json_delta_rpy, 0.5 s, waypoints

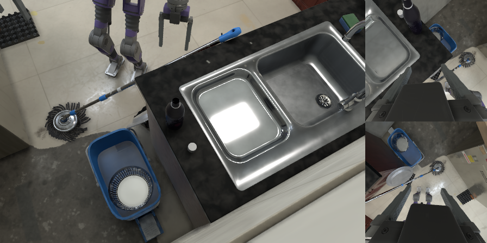R 550 -12 1080, 0 0 -100, 0 -100 0, 80. L 417 475 976, 33 5 -94, 15 -99 0, 80. Camera 1026 652 1751, -40 -7 -92, -30 95 6

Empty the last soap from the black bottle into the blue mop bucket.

{"right": {"position": {"x": 0.8, "y": -44.9, "z": -0.1}}, "left": {"position": {"x": 81.9, "y": 21.3, "z": -41.7}, "rotation": {"roll": 4.7, "pitch": -30.3, "yaw": 12.6}}}
